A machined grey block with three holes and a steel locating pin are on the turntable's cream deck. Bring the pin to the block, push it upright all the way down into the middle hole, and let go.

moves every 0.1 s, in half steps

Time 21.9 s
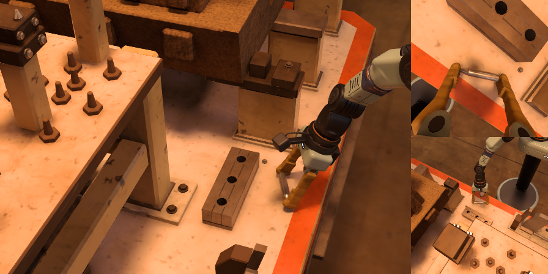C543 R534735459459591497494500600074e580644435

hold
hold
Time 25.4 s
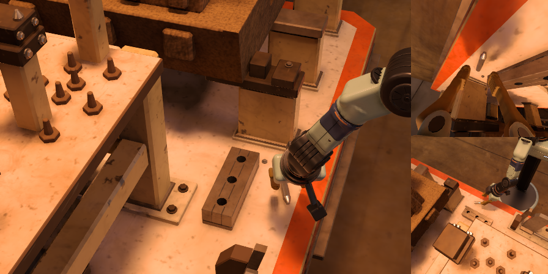C543 R535724454496585553400500493038e565633412

R498534509500498500500
R495544512
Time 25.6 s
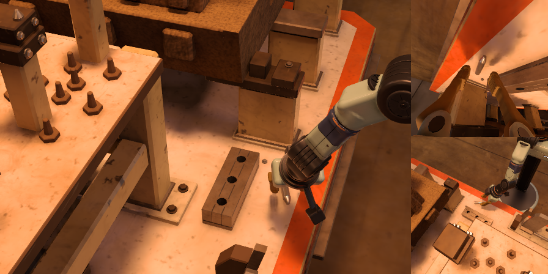C543 R535728455496585553400500493038e565636413

R496542510
R498532509
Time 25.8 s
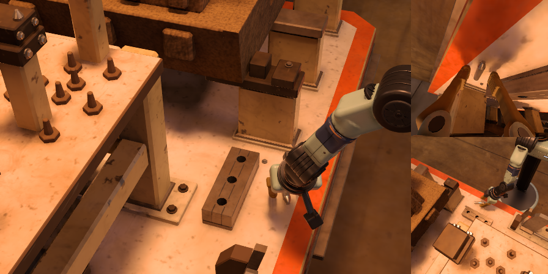C543 R534732456496585553400500493038e565641413

R499522507
R499514504
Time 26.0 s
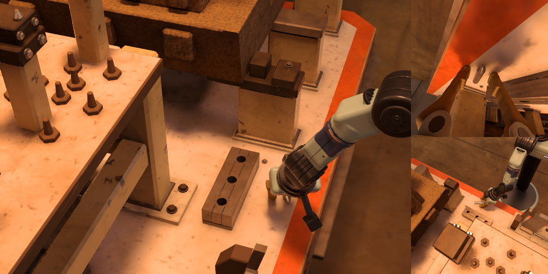C543 R534735457496585553400500493038e565644414

R500510503
hold
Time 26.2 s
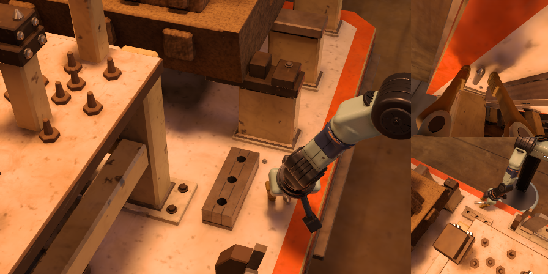C543 R534735457496585553400500492038e565645414

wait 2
R501504501500500500490
R501504501500500500490
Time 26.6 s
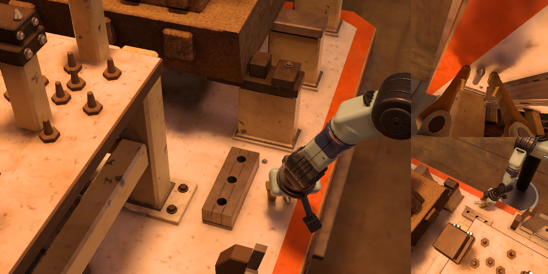C543 R534735457496585553400500492038e565645414

R501504501500500500490
hold
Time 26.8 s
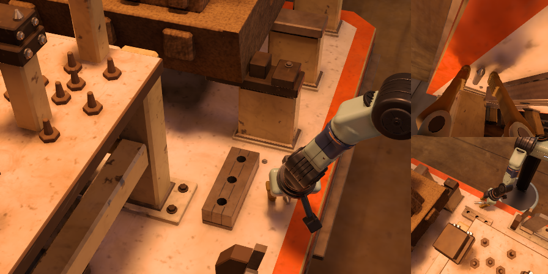C543 R534735457496585553400500492038e565645414

R499504501499500499490
R499502501499500499472
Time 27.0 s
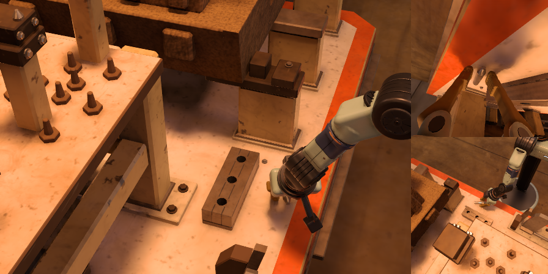C543 R534735457496585553400500492027e565645414

hold
hold
